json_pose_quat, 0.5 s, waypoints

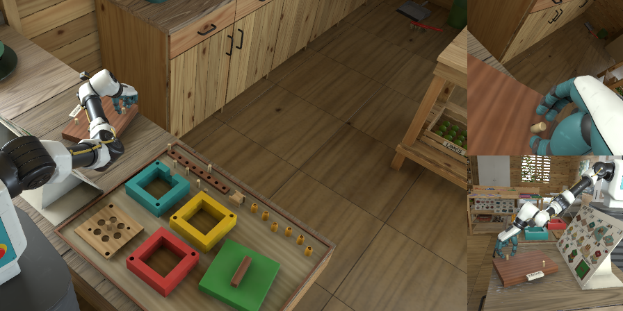R 422 -700 61, 0 0 -100, 35 -94 0, 28, tips 15 25 124, 24 68 125, 6 68 125, -10 40 66, -21 39 60. Base. Camera -781 44 1288, 45 -53 -72, -69 -72 10
{"arm": {"position": [0.422, -0.700, 0.061], "rotation": [0.001, 0.984, 0.178, -0.001], "gripper": 0.028, "thumb": [0.015, 0.025, 0.124], "index": [0.024, 0.068, 0.125], "middle": [0.006, 0.068, 0.125], "ring": [-0.010, 0.040, 0.066], "little": [-0.021, 0.039, 0.060]}, "base": [0.000, 0.000, 0.000]}

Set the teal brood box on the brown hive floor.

{"arm": {"position": [0.423, -0.700, 0.099], "index": [0.024, 0.069, 0.125], "middle": [0.006, 0.069, 0.126]}}
